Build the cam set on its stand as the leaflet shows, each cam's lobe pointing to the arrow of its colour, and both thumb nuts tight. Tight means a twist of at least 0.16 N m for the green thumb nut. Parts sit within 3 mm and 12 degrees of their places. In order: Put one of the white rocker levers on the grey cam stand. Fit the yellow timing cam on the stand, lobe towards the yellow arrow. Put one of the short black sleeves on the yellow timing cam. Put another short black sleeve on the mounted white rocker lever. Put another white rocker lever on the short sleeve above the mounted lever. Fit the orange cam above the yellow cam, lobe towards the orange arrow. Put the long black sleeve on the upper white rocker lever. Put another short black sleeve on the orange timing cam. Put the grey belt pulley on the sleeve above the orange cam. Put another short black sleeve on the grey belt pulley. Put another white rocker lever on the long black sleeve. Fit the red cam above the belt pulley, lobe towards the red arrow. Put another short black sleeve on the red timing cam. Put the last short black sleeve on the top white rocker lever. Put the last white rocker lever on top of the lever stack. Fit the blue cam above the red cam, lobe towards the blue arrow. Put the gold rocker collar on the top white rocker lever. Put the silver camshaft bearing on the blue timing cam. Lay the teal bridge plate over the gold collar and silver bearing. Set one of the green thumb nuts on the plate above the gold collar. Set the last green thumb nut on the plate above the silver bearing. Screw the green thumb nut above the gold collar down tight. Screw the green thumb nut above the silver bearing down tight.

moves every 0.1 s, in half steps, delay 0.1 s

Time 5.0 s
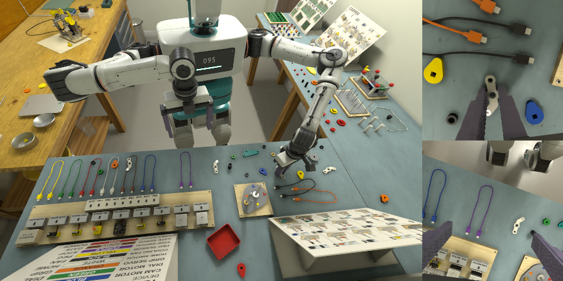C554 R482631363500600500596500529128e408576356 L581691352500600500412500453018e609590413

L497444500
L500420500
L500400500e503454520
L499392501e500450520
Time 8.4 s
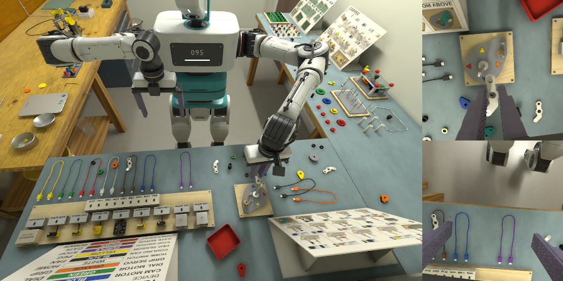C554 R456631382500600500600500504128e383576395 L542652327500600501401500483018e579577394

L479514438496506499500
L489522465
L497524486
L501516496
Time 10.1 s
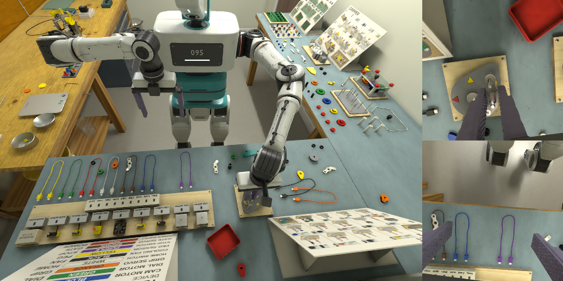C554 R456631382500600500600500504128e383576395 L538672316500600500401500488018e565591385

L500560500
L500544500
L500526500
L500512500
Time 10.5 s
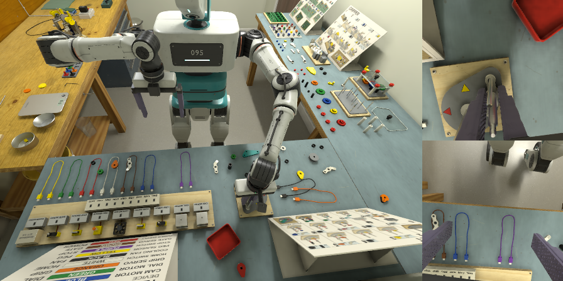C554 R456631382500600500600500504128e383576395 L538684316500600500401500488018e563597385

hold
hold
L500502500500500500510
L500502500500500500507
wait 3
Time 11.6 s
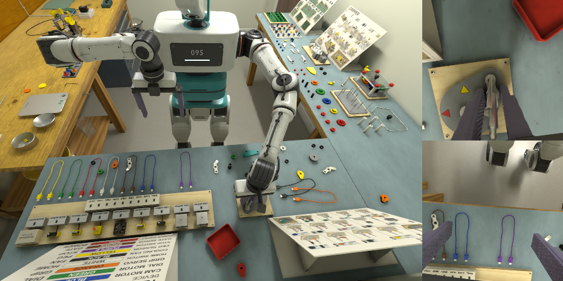C554 R456631382500600500600500504128e383576395 L538684316500600500401500488025e563598385

L499444499
L500420500
L500400500e502444507
L501388501
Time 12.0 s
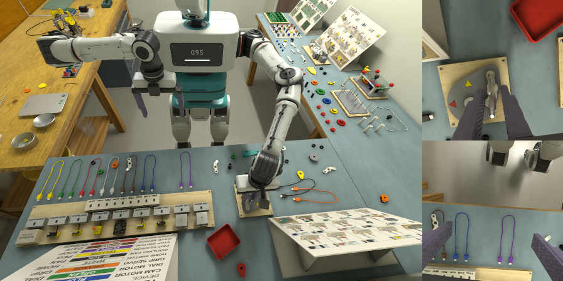C554 R456631382500600500600500504128e383576395 L538672316500600500401500488025e565592385

L500382500
L500384500
L500384500
L501386501
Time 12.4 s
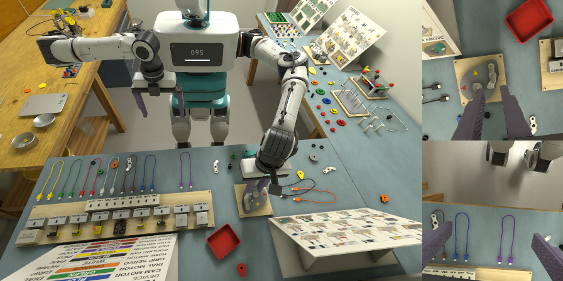C554 R456631382500600500600500503128e383576395 L538647316500600500401500488025e563580387

L510402507e472458506
L521426512501502499515
L540464519
L557504527500504500500
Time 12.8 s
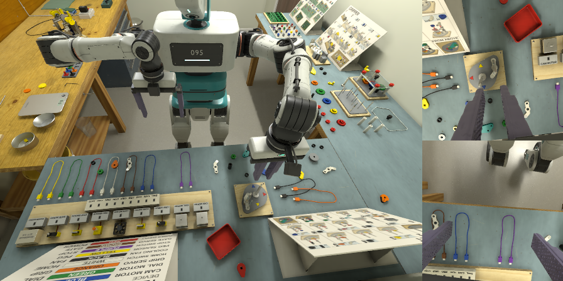C554 R456631382500600500600500503128e383576395 L540625318500600500401500489025e559571389

L570540534500506500500
L577562538500506500500
L580572541501506501500e593518539
L581574542501506501500e583520541
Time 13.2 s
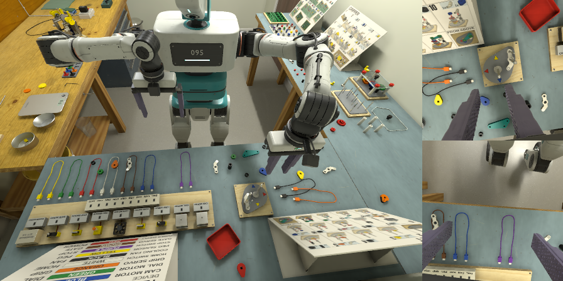C554 R456631382500600500600500504128e383576395 L555632325501600499400500492040e579571396

L580574541500506500500e574526538
L580576541500506500500e569530541
L580576541501506501500
L580574541503506500500
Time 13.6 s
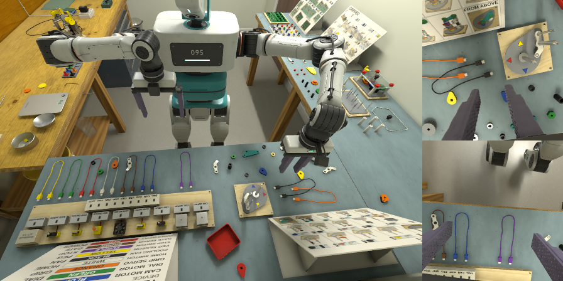C554 R456631382500600500600500504128e383576395 L573649334500600500400500497040e596576406

L581574542501506499500
L580574541500508500500
L580574541500508500500e539530543
L577574538500506500500e530526538
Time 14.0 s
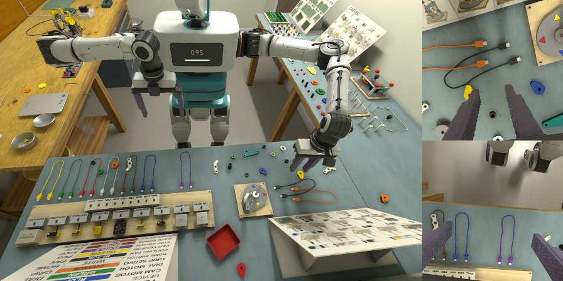C554 R456631382500600500600500504128e383576395 L591665344500600500400500502040e608585416

L557574527e522534526
L536572518500502500500e513538512
L517556508e504528501
L506536503
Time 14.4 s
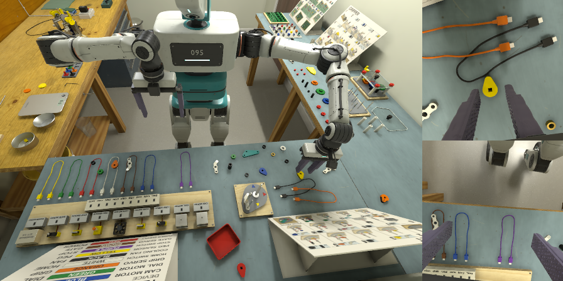C554 R456631382500600500600500504128e383576395 L603682350499600501400499506040e612592421

L500516500
hold
hold
L500506503499498499500
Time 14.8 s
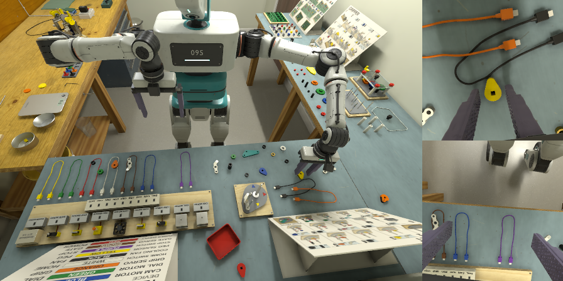C554 R456631382500600500600500503128e383576395 L604687351500600500400500506040e612594421

L499514504499496499500
L499520504500496500500
L501518501
L500512500
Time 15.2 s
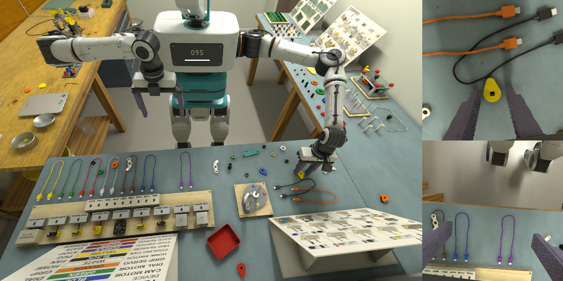C554 R456631382500600500600500504128e383576395 L604689352500600500400500504040e613595421

hold
hold
L500498500500500500460
hold
hold
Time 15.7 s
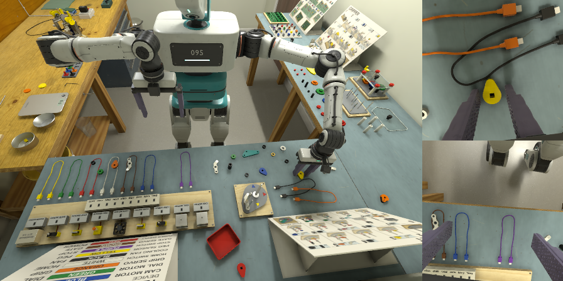C554 R456631382500600500600500504128e383576395 L604691352500600500400500503040e612596421

hold
hold
hold
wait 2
L500488500
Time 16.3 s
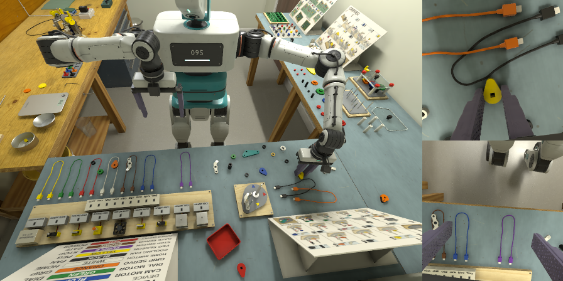C554 R456631382500600500600500504128e383576395 L604691352500600500400500503027e612596421

L499474499
L489454495
L473440488501498499500
L447438474501496499500
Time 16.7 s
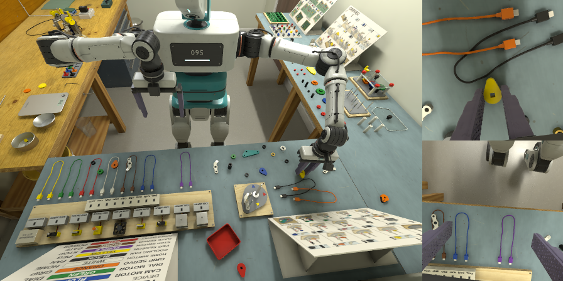C554 R456631382500600500600500504128e383576395 L603685351500600500400500503027e613594422

L422446463501494501500e470472460
L410448458501494501500e459470450
L409446456500492500500e455472448
L407446458500492500500e450474449
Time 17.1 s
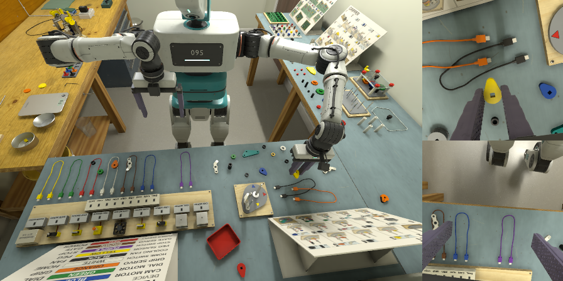C554 R456631382500600500600500503128e383576395 L588672343500600500400500499027e607588414

L406446456500494500500
L407446455500494500500
L410448455499494501500
L416454461499494501500
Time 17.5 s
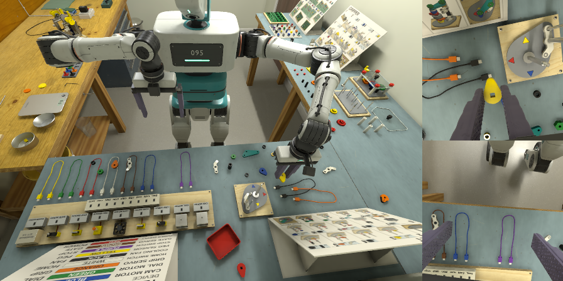C554 R456631382500600500600500503128e383576395 L567660333501600501400501494027e594583402

L426462465500494500500e434480464
L443488473500496500500
L463514481
L483528492
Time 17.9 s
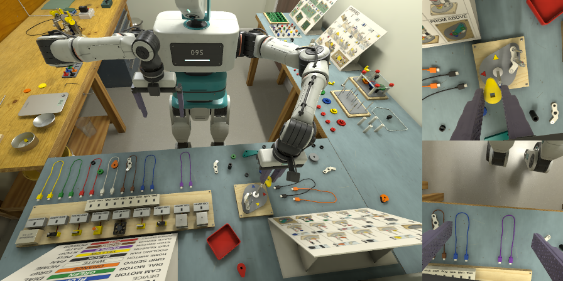C554 R456631382500600500600500504128e383576395 L551652326500600501401500490027e581580394

L494526497
L500516500499498501500
hold
hold
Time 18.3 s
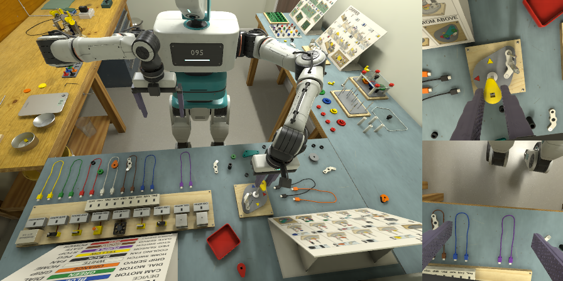C554 R456631382500600500600500504128e383576395 L549658324500600500401500489027e579583392

hold
L500502500500502500500
L500504500500504500500
L500506500
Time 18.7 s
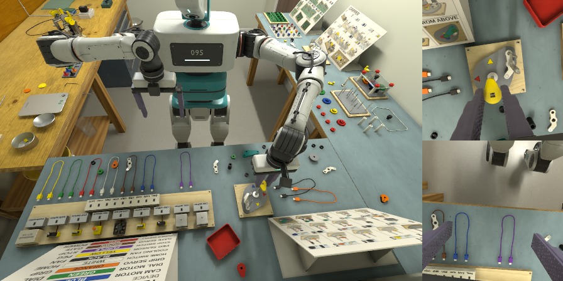C554 R456631382500600500600500504128e383576395 L549658324500600500401500490027e580583392

L500508500
L500508500
L500506500
L500504500
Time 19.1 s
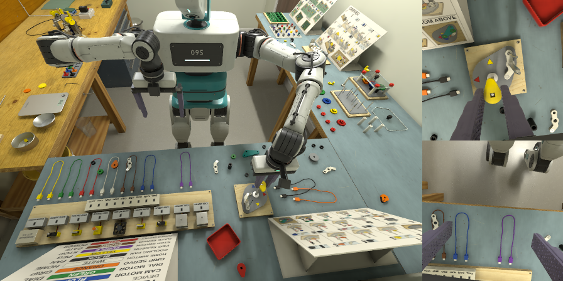C554 R456631382500600500600500503128e383576395 L549659324500600500400500490027e580583392

hold
hold
hold
L500508500
L500518500
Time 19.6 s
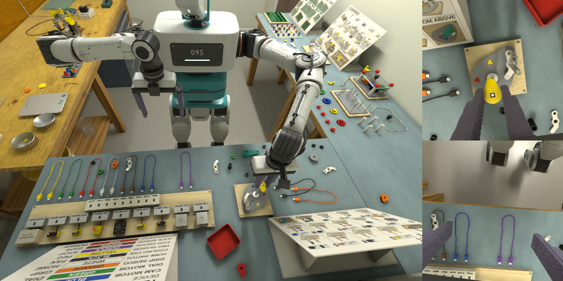C554 R456631382500600500600500504128e383576395 L549660324500600500400500490027e580584392

L500534500
L500550500
L500564500
L500568500e496526493
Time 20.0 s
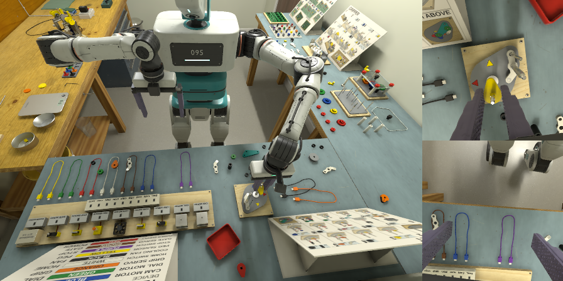C554 R456631382500600500600500504128e383576395 L549669325500600500400500490027e580587392

L500564500
L500554500
L500540500
L500524500
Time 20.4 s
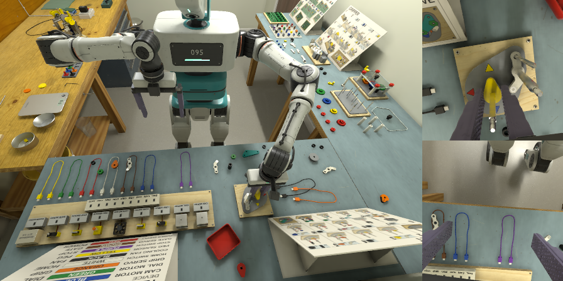C554 R456631382500600500600500504128e383576395 L549682325500600500400500490027e579594390

L500510500
hold
hold
L500502500500500500510
L500502500500500500505
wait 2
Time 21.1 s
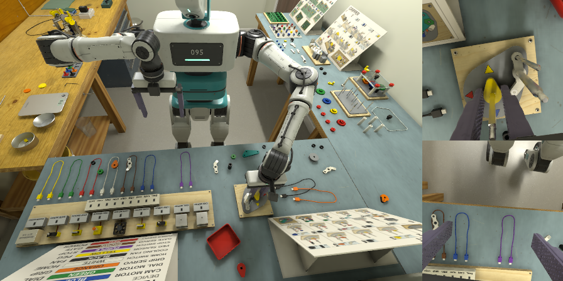C554 R456631382500600500600500504128e383576395 L549684325500600500400500490027e579595390

hold
hold
L500492500
L500478500
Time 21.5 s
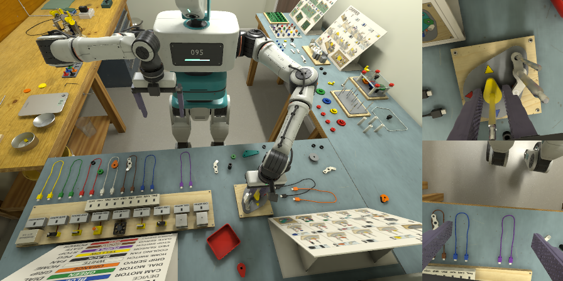C554 R456631382500600500600500503128e383576395 L549684325500600500400500490032e579595390

L501454499
L501428499
L500410500e502452507
L499400501
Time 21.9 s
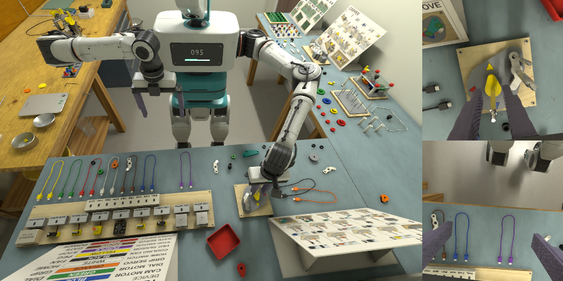C554 R456631382500600500600500504128e383576395 L549674324500600500400500490032e580591391

L500412506501502499500
L503440511
L510476530501502499497
L518506553500504500500
